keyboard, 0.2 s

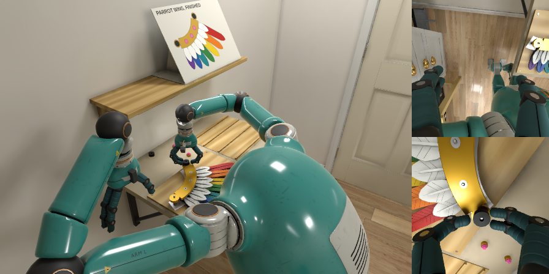R -92 727 957, -2 100 -1, -100 -2 5, 30, tips 0 -24 130, 12 23 131, -12 23 131. L -203 539 530, 0 100 0, 58 0 82, 126, tips 0 75 145, 12 -74 147, -12 -74 147. Base. Camera 774, -1 53 85, 100 2 0

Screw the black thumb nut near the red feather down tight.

R> i1 q23 x1
